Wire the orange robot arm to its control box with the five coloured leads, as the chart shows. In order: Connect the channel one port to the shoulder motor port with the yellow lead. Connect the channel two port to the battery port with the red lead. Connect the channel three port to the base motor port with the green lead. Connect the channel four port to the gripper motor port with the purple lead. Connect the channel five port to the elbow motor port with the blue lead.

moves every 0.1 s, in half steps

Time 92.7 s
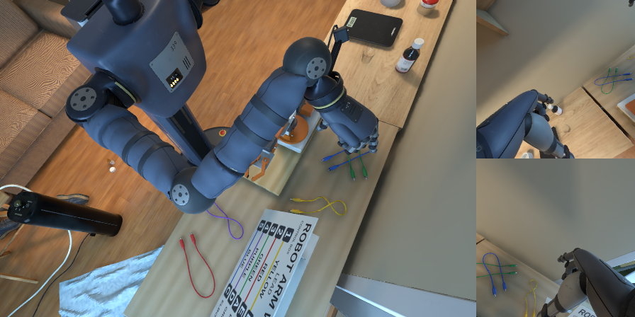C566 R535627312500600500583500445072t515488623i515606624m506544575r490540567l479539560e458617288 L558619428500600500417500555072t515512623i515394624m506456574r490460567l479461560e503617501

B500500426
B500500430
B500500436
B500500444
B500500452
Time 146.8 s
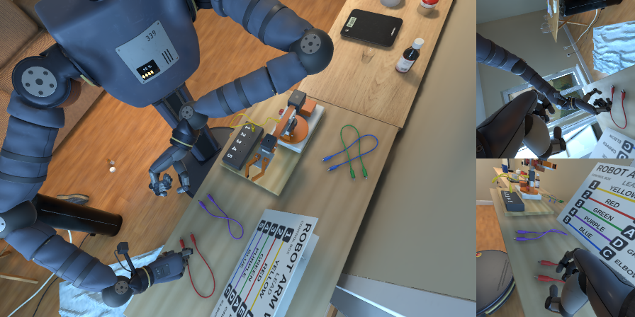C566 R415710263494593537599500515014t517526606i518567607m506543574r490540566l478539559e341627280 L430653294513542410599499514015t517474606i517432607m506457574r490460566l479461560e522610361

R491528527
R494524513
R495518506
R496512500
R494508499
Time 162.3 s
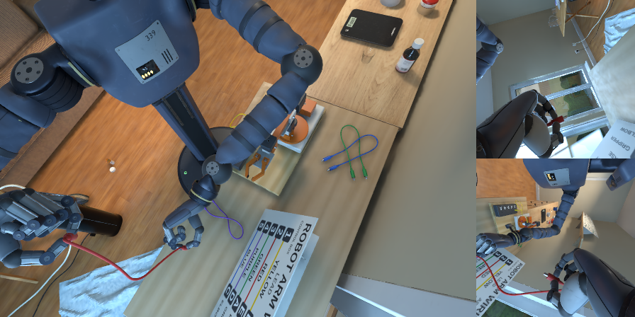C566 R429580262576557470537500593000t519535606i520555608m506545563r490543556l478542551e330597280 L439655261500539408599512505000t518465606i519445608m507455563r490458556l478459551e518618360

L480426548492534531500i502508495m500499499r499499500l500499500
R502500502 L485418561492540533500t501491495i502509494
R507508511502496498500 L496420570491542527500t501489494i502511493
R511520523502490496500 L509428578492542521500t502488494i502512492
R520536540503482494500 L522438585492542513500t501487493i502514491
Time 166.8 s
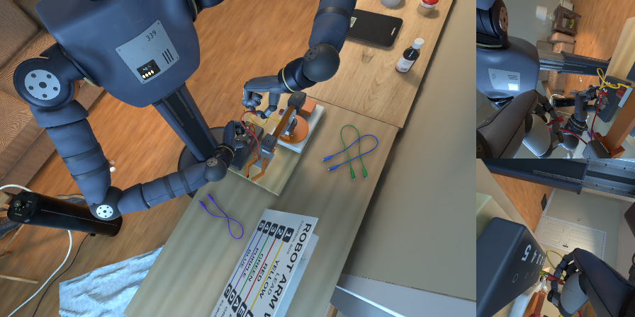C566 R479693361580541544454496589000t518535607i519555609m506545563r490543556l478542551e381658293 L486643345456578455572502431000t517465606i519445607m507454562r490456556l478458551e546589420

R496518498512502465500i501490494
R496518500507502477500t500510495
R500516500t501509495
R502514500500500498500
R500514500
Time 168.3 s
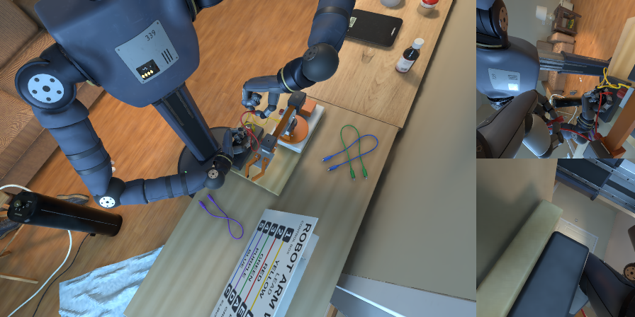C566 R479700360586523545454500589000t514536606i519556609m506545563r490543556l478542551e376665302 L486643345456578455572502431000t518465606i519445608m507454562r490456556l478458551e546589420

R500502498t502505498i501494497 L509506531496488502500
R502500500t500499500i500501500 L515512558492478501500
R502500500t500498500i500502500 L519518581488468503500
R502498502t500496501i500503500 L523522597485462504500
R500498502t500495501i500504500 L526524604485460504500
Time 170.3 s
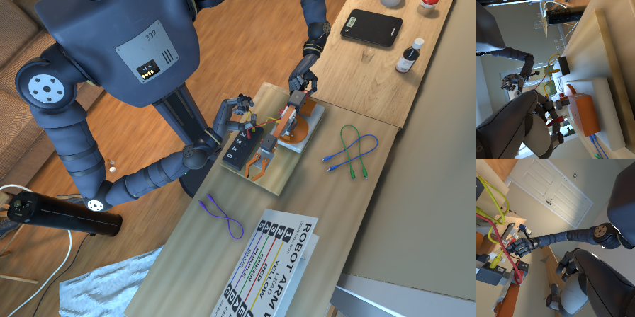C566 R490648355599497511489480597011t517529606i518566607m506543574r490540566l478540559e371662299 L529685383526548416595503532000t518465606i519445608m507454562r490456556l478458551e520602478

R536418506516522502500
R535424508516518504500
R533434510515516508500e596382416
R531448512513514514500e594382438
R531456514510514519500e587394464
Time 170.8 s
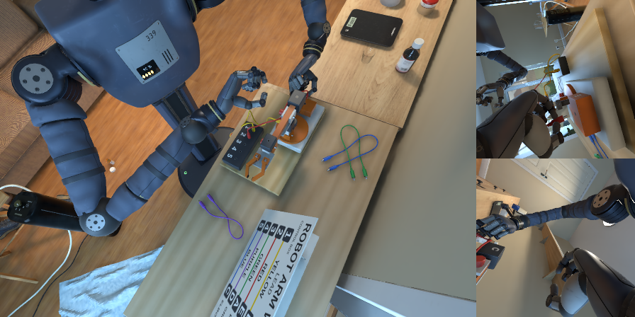C566 R499629357600504494507466594011t517529606i518566607m506543574r490540566l478540559e394637279 L529685383526548416595503532001t518465606i520445608m507454562r490456556l478458551e520602478

R532466524507510529500e593384478
R534482538503504541500e602362492
R527510547499494548500e594352507
R516536554492482551500
R502548551487476545500
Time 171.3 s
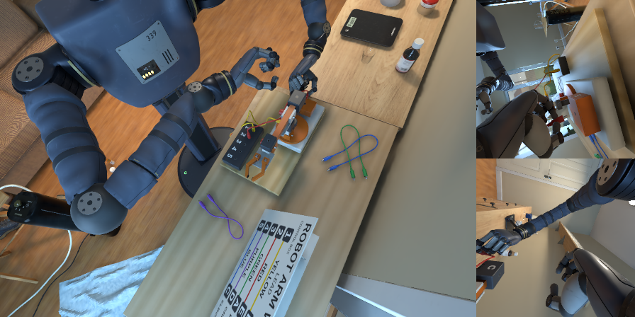C566 R506630367592540495517471594011t517529606i518566607m506543574r490540566l478540559e418601279 L529685383526548416595503531001t518465606i520445608m507454562r490456556l478458551e520602478

R495548542486476539500
R493538529489480529500 L498500500
R494526519492486519500
R497514512497492510500
hold
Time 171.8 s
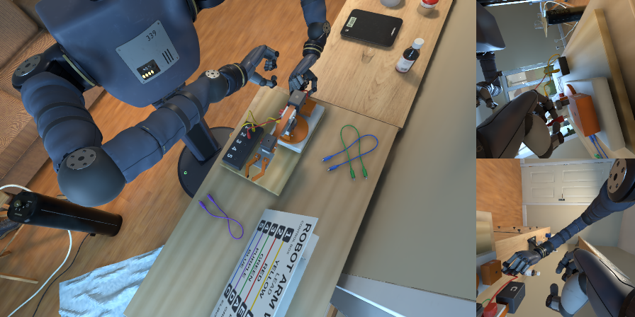C566 R505640375580560504508483598011t517529606i518566607m506543574r490540566l478540559e427584286 L529685383526548416595503531001t518465606i520445608m507454562r490456556l478458551e520602478

hold
R498500498
hold
R500500500
hold
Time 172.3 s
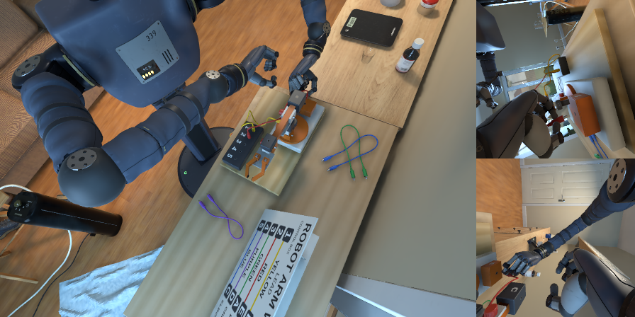C566 R505640375580560504507483598011t517529606i518566607m506543574r490540566l478540559e427584286 L529685383526548416595503531001t518465606i520445608m507454562r490456556l478458551e520602478

L500502500496500498500
L498506500489500495500e518494484
L496510500481500492500
L496512500475500491500
L500512500477500491500
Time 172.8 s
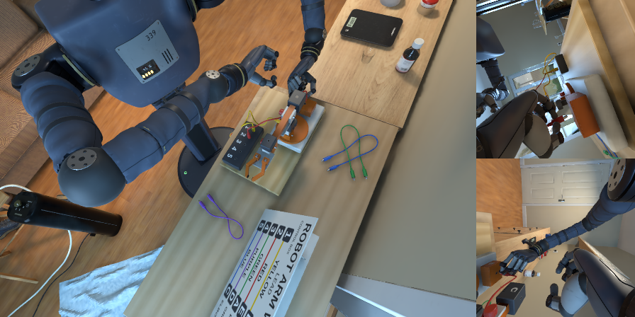C566 R505640375580560504507483598011t517529606i518566607m506543574r490540566l478540559e427584286 L528687383528533410595502531001t518465606i520445608m507454562r490456556l478458551e526600472

L500508500489500493500
hold
hold
hold
hold
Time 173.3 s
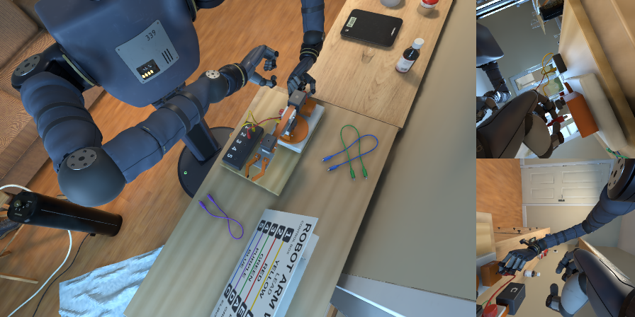C566 R505640375580560504507483598011t517529606i518566607m506543574r490540566l478540559e427584286 L528687383529530409595501531001t518465606i520445608m507454562r490456556l478458551e528601469

L500502500496500502500
L500506500492500501500
L500510500
L500512500
L500510502
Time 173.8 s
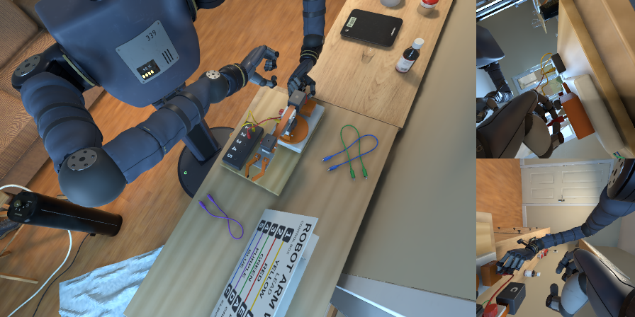C566 R505640375580560504507483598011t517529606i518566607m506543574r490540566l478540559e427584286 L529689383529527408595502531001t518465606i519445608m507454562r490456556l478458551e532602465

L498506500
Li501508495
L500504500t501491497i501510494
Lt502490496i502511493
Lt502488495i503512492
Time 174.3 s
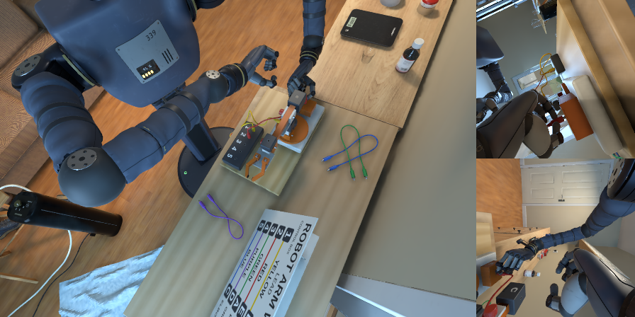C566 R505640375580560504507483598011t517529606i518566607m506543574r490540566l478540559e427584286 L528690383529527408595502531001t517465606i519445608m507454562r490456556l478458551e532602463

Lt503485492i504515489
L500504500t503483490i504517487
L500506502t503482490i504518487
L500510502e501508494
L500514502e501508494
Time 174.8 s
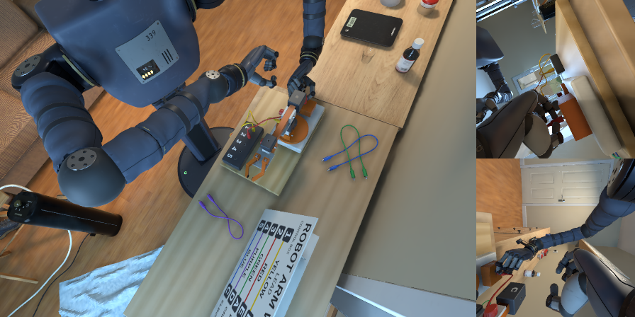C566 R505640375580560504507483598011t517529606i518566607m506543574r490540566l478540559e427584286 L528690383529526408595502531000t517465606i519445608m507454562r490456556l478458551e533602463

L500516502
L502518502
L502520502
L502520504502500498500
L502516502
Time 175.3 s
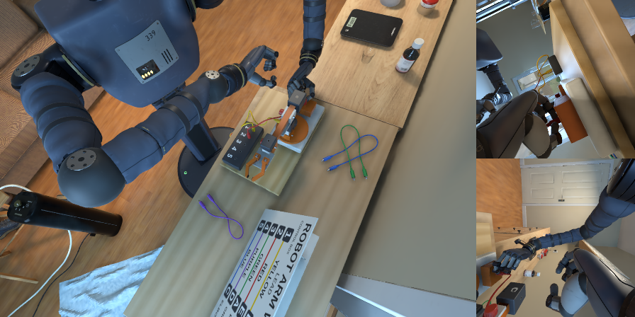C566 R505640375580560504507483598011t517529606i518566607m506543574r490540566l478540559e427584286 L528692383529526408595502531000t515465606i519445608m507454562r490456556l478458551e534604461

L502518504t505482489i504518487e500508496
hold
hold
hold
hold
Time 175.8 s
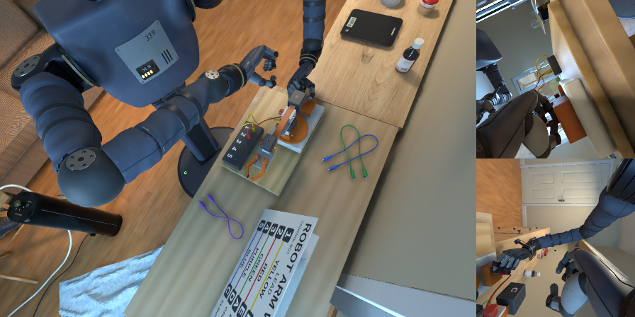C566 R504640375580560504507483598011t517529606i518566607m506543574r490540566l478540559e427584286 L528693383529526408595502531000t513464606i519445609m507454562r490456556l478458551e533605461

R500500486498500500500t500498500i499502500 L502510502t505486493i503514491
R493498469 L502506502t502495498i501505497
R486498446498500498500t500498500 L500502500t500501500i500499500
R479498423496498496500 Lt500503501i500498500
R473496402494498495500 L500500498t500504501i500497500
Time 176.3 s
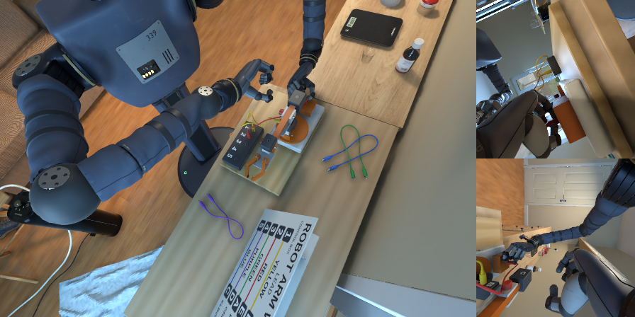C566 R502640364581559503507485599014t517527606i517568608m506543574r490540566l478540559e418584279 L529693383529527408595502531002t513466606i518443609m507454562r490456556l478458551e533604462

R468494390494500495500 Lt500505501i500496500
R465494383495500493500 L497496506t501509501i498488499m500501505r500502504l501502503
R465494383495500493500 L494494515t503505501i499491499m500501506r500503506l501503504
R467494385494500495500 L493492527t503502499m500500506r500501504l500501503
R467496387494500495500 L494488534502504496500m500500506r501502504l500500502
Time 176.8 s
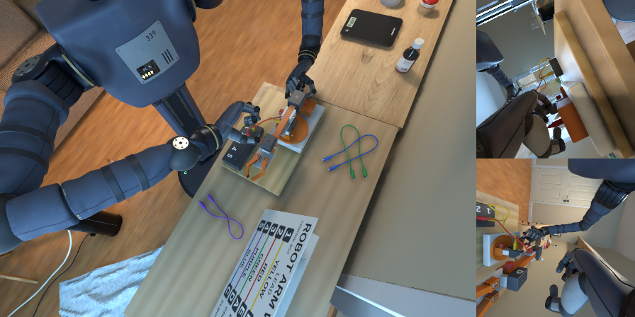C566 R491637330585553501506490599014t517527606i517568608m506543574r490540566l478540559e390583269 L527692387529527408595501530015t516474607i517432608m507455569r490459561l478460555e532603464

R458502393494500495500 L505486531505512489500m500501505r501502503l500500502
R447510401494500495500 L518484518508520481500t501500500m500501504r500501503
R436518410495500493500 L536484500513530471500r500500502l500500502e488482517
R425526419495500493500 L552486486518536462500
R416532426494500495500 L561486477521540458500r500500502l501500502
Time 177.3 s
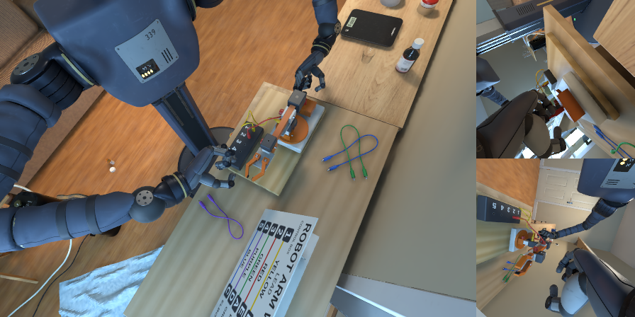C566 R476640307587548499505494600014t517527606i517568608m506543574r490540566l478540559e363588267 L534688389515531406597478508014t517474606i517432608m507456574r490460565l478460557e528598470

R409538431494498495500 L565486473523542456500r500499502l501501502
R407538433494498495500 L566484471523544456500
R409538435494500495500 L566484471523544454500
R418534442494500495500 L564486469521544454500
R431528450494500495500 L560486469521544456500e524512463
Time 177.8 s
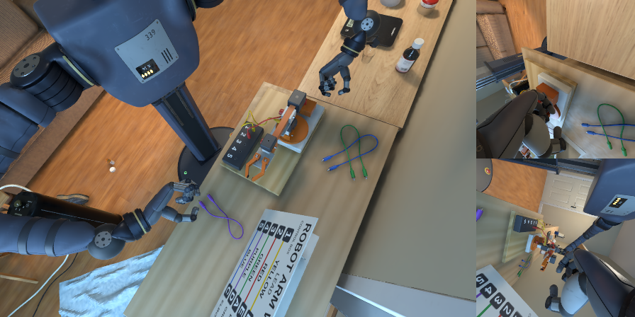C566 R449651288590543497504499600014t517527606i517568608m506543574r490540566l478540559e338595275 L553684380492550413570441460014t517474606i517432608m507456574r490460567l479461559e532599464

R454520463e472512513 L552490464523544456500e525516461
R472514477 L541494458523542454500e526514453
R487506488 L526502449523542454500e526514447
R496502498500500500500 L511508441523544456500e529514437
L500514434523544456500e528514433
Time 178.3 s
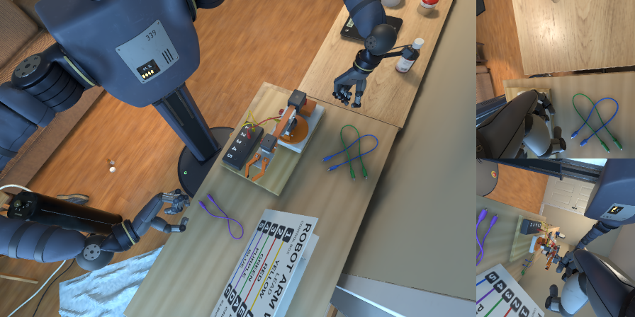C566 R444653284590542496504500600014t517527606i517568608m506543574r490540566l478540559e332596278 L561684368486571431518433428014t517474606i517432608m507456574r490460567l479461559e539603450

R500500500 L494514431521544454500e527510427
L490516430523546454500
L490516430523544456500
L490518430523544456500
L490518430521544454500
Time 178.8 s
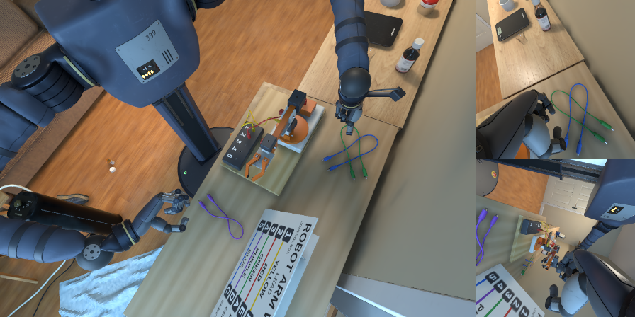C566 R444653283590543496504500600014t517527606i517568608m506543574r490540566l478540559e332596278 L560689349495587452460454421014t517474606i517432608m507456574r490460567l479461559e545606428

L490518432521544454500
L489518434523544456500
L489520436521540458500e493510403
L490526443518536462500e488506408
L493534455516530470500
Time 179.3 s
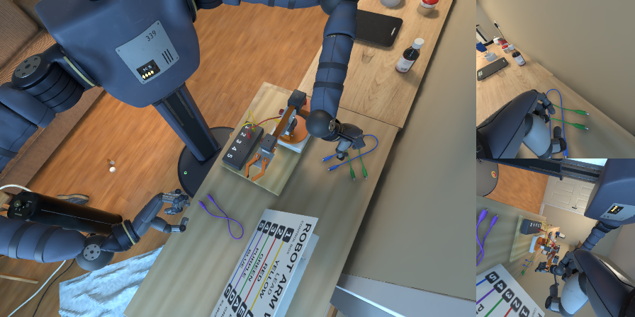C566 R444653283590543496504500600014t517527606i517568608m506543574r490540566l478540559e332596278 L558695332515593467422491438014t517474606i517432608m507456574r490460567l479461559e544609403

L493544469511522477500
L496548483506512487500
L499544494
L500536500
L500524502500500500500
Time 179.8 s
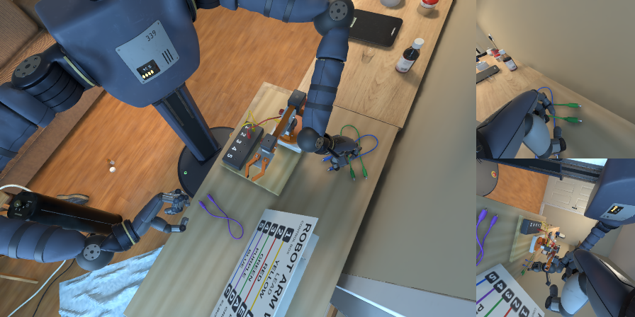C566 R444653283590543496504500600014t517527606i517568608m506543574r490540566l478540559e332596278 L557706329520593469417500444014t517474606i517432608m507456574r490460567l479461559e540616394

hold
L500502500
L500500500
hold
L500502500
L505508493
L510516483
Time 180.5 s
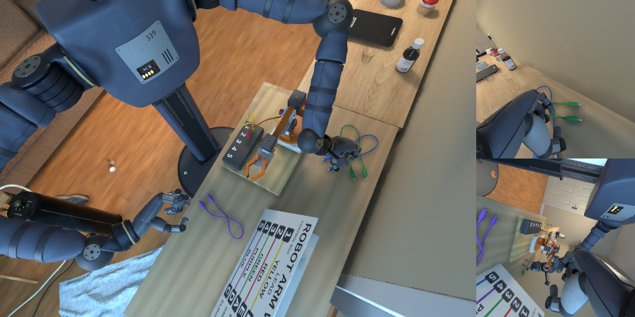C566 R444653284590543496504500600014t517527606i517568608m506543574r490540566l478540559e332596278 L558708329520593469417500444014t517474606i517432608m507456574r490460567l479461559e539618393

L515526476
L517532472
L512528479
L505522491
L500516496
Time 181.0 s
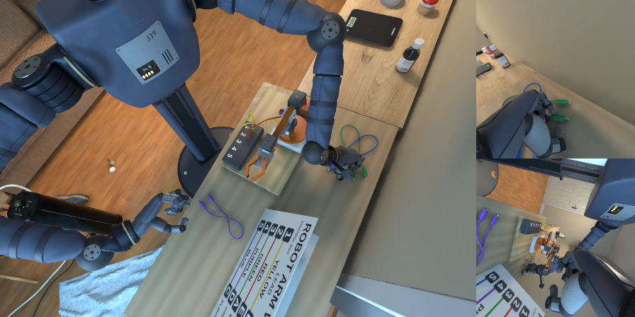C566 R444653283590543496504500600014t517527606i517568608m506543574r490540566l478540559e332596278 L561715323520593469417500444014t517474606i517432608m507456574r490460567l479461559e536623387

L496512498
L493508495
L491506493
L493502495
L496502498
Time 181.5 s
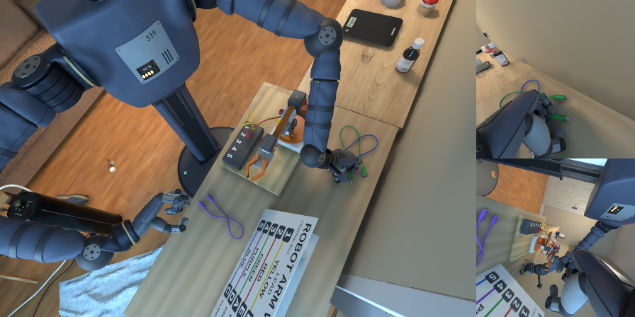C566 R444653283590543496504500600014t517527606i517568608m506543574r490540566l478540559e332596278 L559717322520593469417500444014t517474606i517432608m507456574r490460567l479461559e534624385

L498500498
hold
hold
L500500500
Lt500496500i500504500
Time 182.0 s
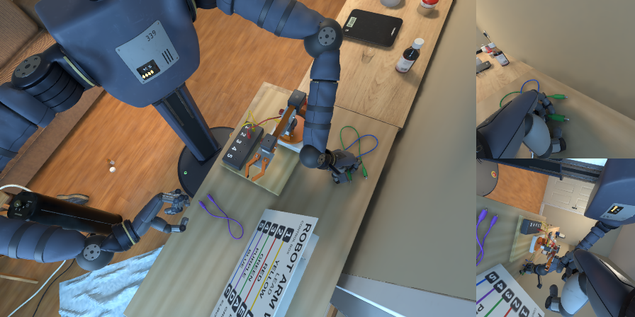C566 R444653283590543496504500600014t517527606i517568608m506543574r490540566l478540559e332596278 L559717321520593469417500445014t517474606i517432608m507456574r490460567l479461559e534624385

Li500505500
L500502500t500496500i500505500
Li501505500
Li501505500
Lt500498500i500505500
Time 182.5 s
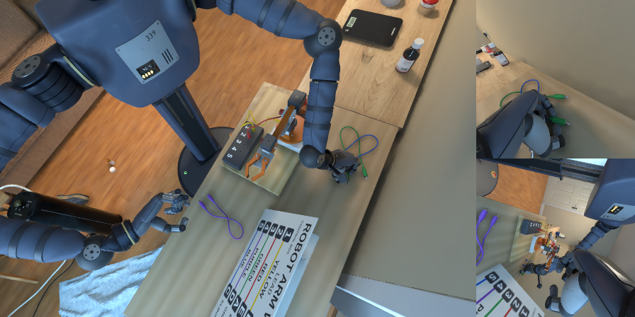C566 R443653283590543496504500600014t517527606i517568608m506543574r490540566l478540559e332596278 L559717321520593469417500445006t517469606i518439608m507456574r490460567l479461559e534625385

Lt500497500i499500500
Lt500499499i500502499r500500499
Lt501496498i501505497m500500498r500500497l500500499
L502500502t501494497i501508496m500500497l501500497
Lt501497499i501504499m500500497r500500497
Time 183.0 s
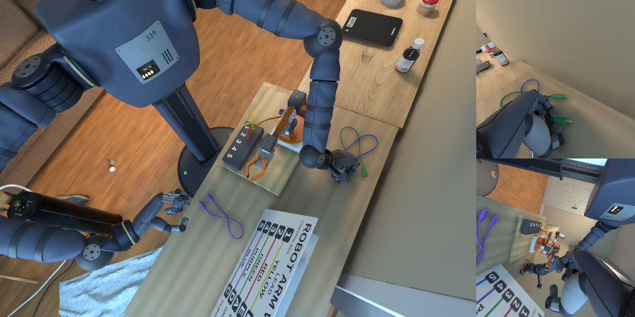C566 R444653283590543496504500600014t517527606i517568608m506543574r490540566l478540559e332596278 L559718321520593469417500445002t518466605i519443606m507456572r491460564l479461558e534625385

Lm500500497r500500497l501500497
Lm500500497r499500497
Lt500497499i500503499m500500497r499500497l500500498
Li500504499m500500497l500499498
hold
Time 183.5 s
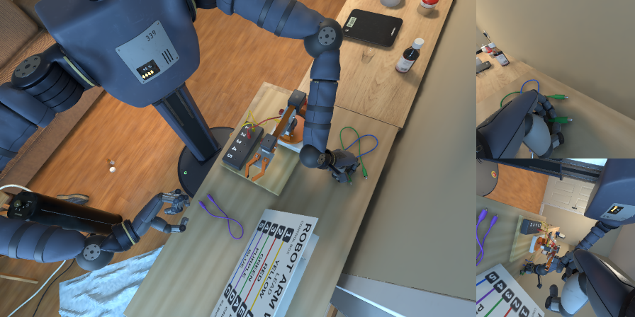C566 R444653283590543496504500600014t517527606i517568608m506543574r490540566l478540559e332596278 L559717322520593469417500445001t518466606i519444607m507456567r490460560l479461554e534624385

Lm500500498r500499499l500499499
Lt500499500i500500499m500500501r500499501l500500501
Lt500504501i499493500m500500505r500500502l501502503
Lt500506500i499489500m500500504r500500506l500501505
Lt500507501
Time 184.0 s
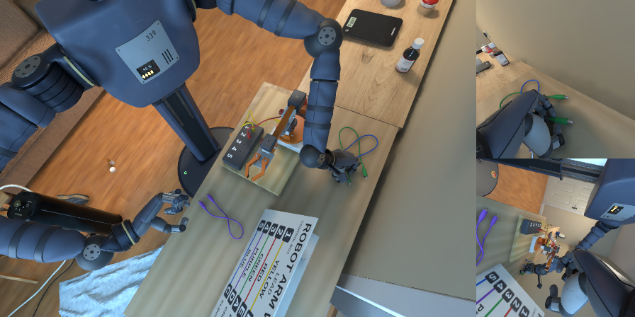C566 R444653283590543496504500600014t517527606i517568608m506543574r490540566l478540559e332596278 L559717322520593469417500445007t518469607i518437607m507456570r490460562l479461556e534624385

Lt499507501m499500504l500500503
Lt500504500r500500502
hold
Lm500500501
hold
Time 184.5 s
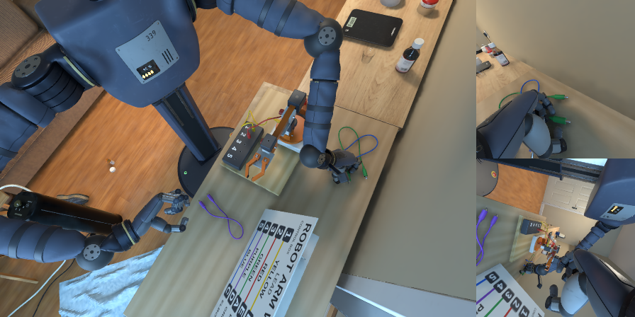C566 R444653283590543496504500600014t517527606i517568608m506543574r490540566l478540559e332596278 L559717322520593469417500445015t518475606i518433608m506457574r490460566l479461559e534624385

Lt499500500
Lt499499500
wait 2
L500494500
L500486500
L500476504
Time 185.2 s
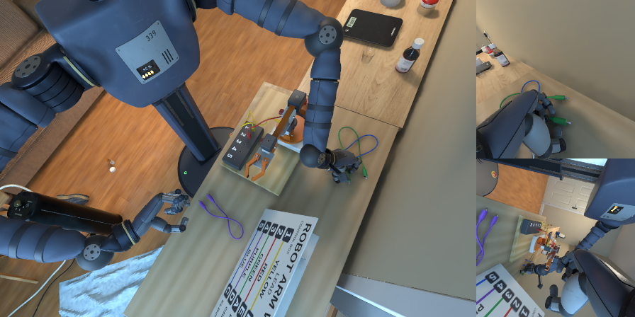C566 R444653283590543496504500600014t517527606i517568608m506543574r490540566l478540559e332596278 L559716322520593469417500444014t517474606i518433608m506457574r490460566l479461559e535624385

L497470510
L494468521500498498500
L490470531
L493478529
L496484522
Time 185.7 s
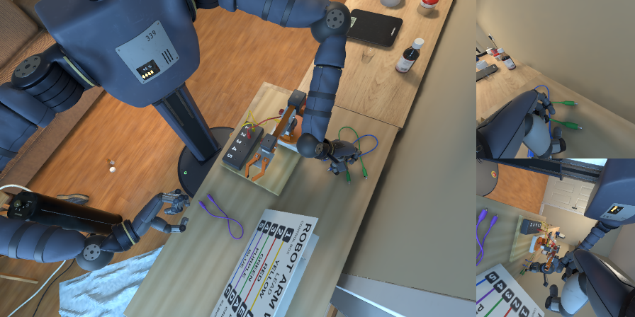C566 R444653283590542496504500600014t517527606i517568608m506543574r490540566l478540559e332596278 L558708327522593469417501444014t517474606i518433608m506457574r490460566l479461559e539618391

L497490512
hold
hold
hold
L501510490500504500500
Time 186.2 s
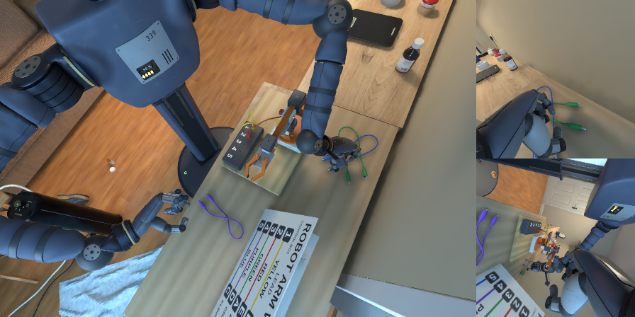C566 R444653283590543496504500600014t517527606i517568608m506543574r490540566l478540559e332596278 L557707329522593469417501444014t517474606i518433608m506457574r490460566l479461559e539618393

L500518480500508500500
L501526470500510500500
L502532464500512502500
L501530474500510502500
L499524488
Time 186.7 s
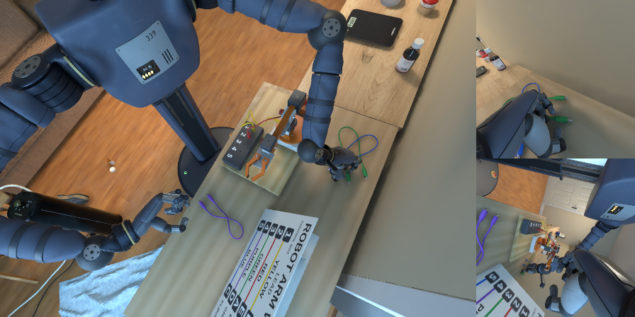C566 R444653283590543496504500600014t517527606i517568608m506543574r490540566l478540559e332596278 L557714321518593468413500451014t517474606i518433608m506457574r490460566l479461559e536622387

L498516496
L494510497
L492508497
L491506495
L493504495
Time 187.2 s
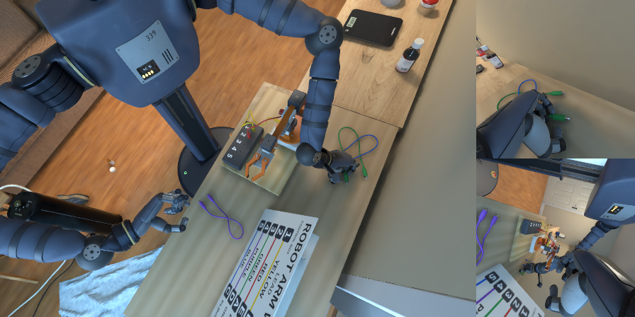C566 R444653283590543496504500600014t517527606i517568608m506543574r490540566l478540559e332596278 L556717320518593467412500452014t517474606i518433608m506457574r490460566l479461559e535624386

L494502497t501500500
hold
hold
hold
Lt500496500i500505500
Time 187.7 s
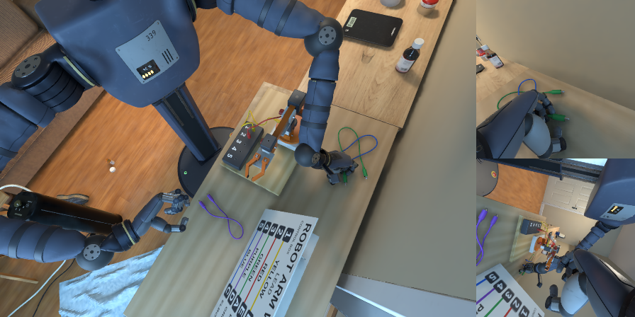C566 R444653283590543496504500600014t517527606i517568608m506543574r490540566l478540559e332596278 L555717320518593467412500452014t518473606i518433607m506457574r490460566l479461559e534624385

hold
Li500505500
Lt500498500i501505500
L500500500t500498500i501505500
Lt500498500i501505500
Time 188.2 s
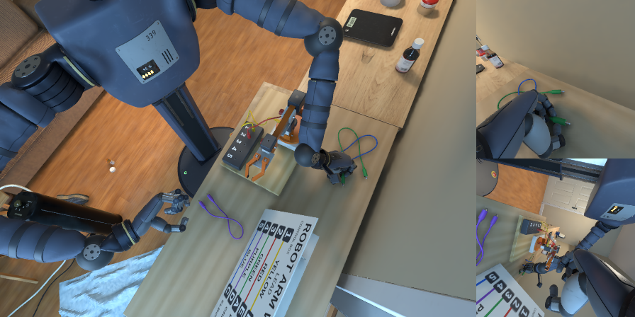C566 R444653283590543496504500600014t517527606i517568608m506543574r490540566l478540559e332596278 L555717320518593467412500452005t518469606i519440608m506457574r490460566l479461559e534624385

Lt500501500i500501500
Lt500497499i500503498m500500499r500500499
Lt501494498i501506497m500500497r500500497l501499498
Lt501493497i501507497
Lt500497499i500504499m500500497r500500497l501500497
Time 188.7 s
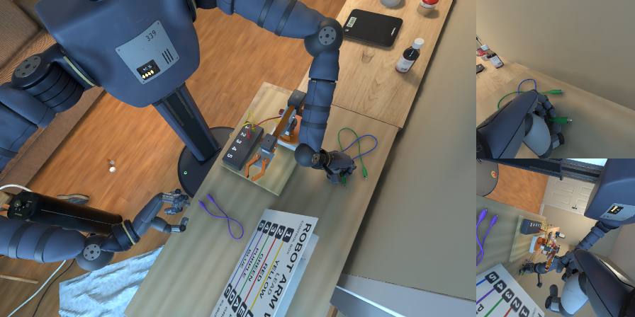C566 R444653283590543496504500600014t517527606i517568608m506543574r490540566l478540559e332596278 L555717320518593467412500452001t518466606i519443607m506457571r490460563l479460557e534624385

Li500502500m500500497r500500497l500500498
Lm500500497r500500497l500500498
Lt500497499i500503499m500500497r500500497l500500498
Lm500500497r500499498l500499498
hold
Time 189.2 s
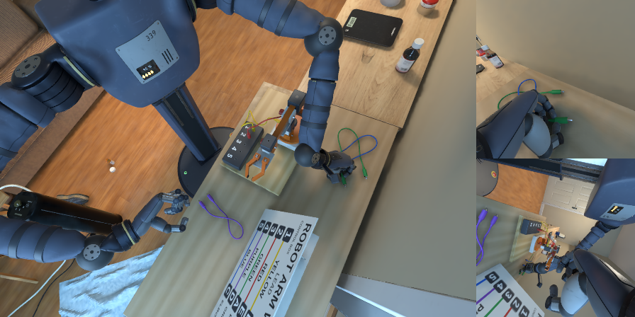C566 R444653283590543496504500600014t517527606i517568608m506543574r490540566l478540559e332596278 L555717320518593467412500452001t517466606i519444607m506457566r490459559l479460554e534624385

hold
Lt501497499m500499499r499499499l500499499
Li500502499m500499500
Lt500502500i499497500m500499503r500500502l500500502
Lt500506501i499491500m500500504r501503504l500501503
